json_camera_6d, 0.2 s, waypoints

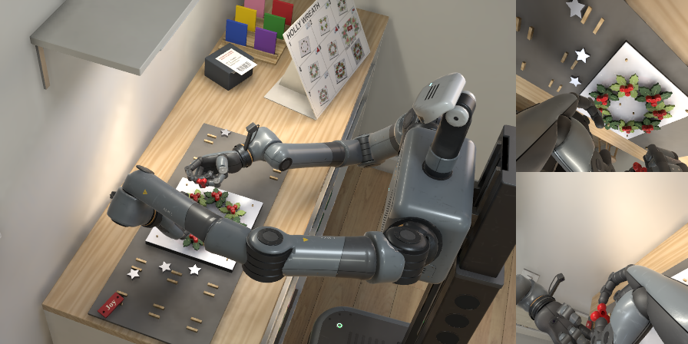R -146 32 1766, -33 68 -65, -93 -11 36, 9, tips 17 28 108, 25 62 109, 6 44 64, -13 42 57. L -164 92 1728, 62 -42 67, -19 -90 -39, 19, tips 18 -22 108, 26 -70 109, 6 -44 75, -13 -41 67. Base. Camera 1486, 7 -68 -73
{"right": {"position": [-0.146, 0.032, 1.766], "rotation": [-0.172, -0.723, -0.669, -0.928, -0.109, 0.356], "gripper": 0.009, "thumb": [0.017, 0.028, 0.108], "index": [0.025, 0.062, 0.109], "middle": [0.006, 0.044, 0.064], "ring": [-0.013, 0.042, 0.057]}, "left": {"position": [-0.164, 0.092, 1.728], "rotation": [-0.762, -0.118, 0.637, -0.186, -0.902, -0.390], "gripper": 0.019, "thumb": [0.018, -0.022, 0.108], "index": [0.026, -0.070, 0.109], "middle": [0.006, -0.044, 0.075], "ring": [-0.013, -0.041, 0.067]}, "base": [0.000, 0.000, 0.000]}

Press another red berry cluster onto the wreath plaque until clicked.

{"right": {"position": [-0.146, 0.034, 1.767], "rotation": [-0.172, -0.729, -0.662, -0.927, -0.106, 0.358], "gripper": 0.000, "thumb": [0.018, 0.033, 0.105], "index": [0.025, 0.057, 0.106], "middle": [0.006, 0.044, 0.064], "ring": [-0.013, 0.041, 0.058]}, "left": {"position": [-0.154, 0.072, 1.738], "rotation": [-0.749, 0.107, 0.653, -0.456, -0.799, -0.392], "gripper": 0.019, "thumb": [0.018, -0.022, 0.108], "index": [0.026, -0.071, 0.109], "middle": [0.006, -0.044, 0.075], "ring": [-0.013, -0.041, 0.067]}, "base": [0.000, 0.000, 0.000]}
